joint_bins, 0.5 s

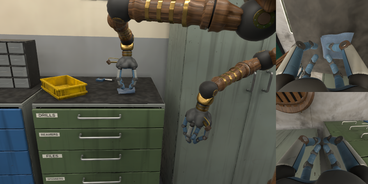R joints -14 68 -109 99 54 -75 78, 336 299 808, 12 12 -99, 70 70 17, 20, tips 0 -20 179, 20 0 179, 0 20 179, -19 0 179. L joints 73 97 -110 85 100 -78 -126, 613 633 1006, -13 0 -99, 70 71 -9, 44, tips 0 32 179, 32 0 179, 0 -32 178, -32 0 179. Torso joints 402. Camera -518 647 1344, 95 -7 -31, -6 -100 3

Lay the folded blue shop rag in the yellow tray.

128 127 127 127 127 129 128 27 128 128 128 128 128 128 128 128 128 128 128 128 126 120 121 124 122 136 128 58 128 128 128 128 128 128 128 128 128 128 128 128 132
